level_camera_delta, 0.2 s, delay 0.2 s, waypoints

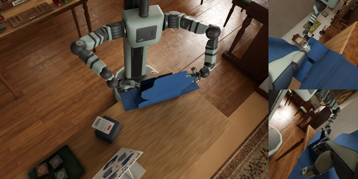R -2 1196 776, 17 98 7, 92 -19 35, 61, tips 13 2 105, 17 76 105, 3 76 105, -10 76 102. L 317 1234 832, -53 83 -17, 79 56 25, 26, tips 46 -87 62, 22 -122 79, 3 -129 85, -16 -120 81. Base. Camera 2017, 1 84 54, 100 -1 0

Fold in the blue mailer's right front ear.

R540500490500501500501t500500500i500500500m500500500r500500500 L500505502501500498496t500500500i505506506m500500501r499502501 B500500500
